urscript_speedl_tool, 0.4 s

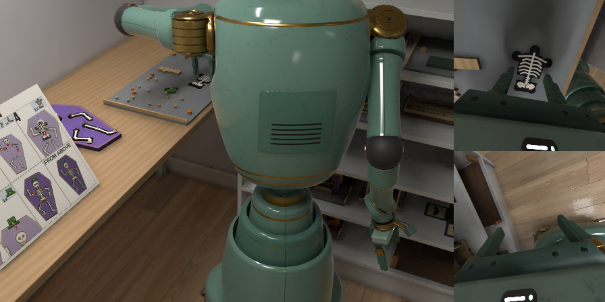R 496 1180 1181, 29 96 1, -50 16 -85, 110. L -85 831 1715, 0 100 0, 82 0 -57, 61. Base. Camera 1648, 0 56 83, 100 0 0

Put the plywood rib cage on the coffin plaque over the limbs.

speedl(in_tool([0.000, 0.000, 0.000, 0.00, 0.00, 0.00]), a=5) # right
rq_move(0) # right
speedl(in_tool([-0.001, -0.001, 0.024, 0.00, 0.00, 0.00]), a=5) # left
rq_move(114) # left
set_base([0.000, 0.000, 0.000])
